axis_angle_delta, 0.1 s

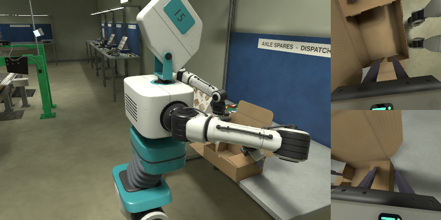R 494 -119 86, 57 35 -74, 3 -91 -41, 65. L 437 111 85, 4 0 -100, -100 1 -4, 46. Base. Camera -296 -893 700, 36 87 -34, 92 -39 0

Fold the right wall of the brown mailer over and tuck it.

right position: 0.1 0.4 -0.9; rotation: -0.92 -0.37 -0.13 10.1; gripper: 5.7
left position: -0.2 0.2 -1.1; rotation: 0.03 1.00 -0.06 0.7; gripper: 4.8
base: 0.0 0.0 0.0
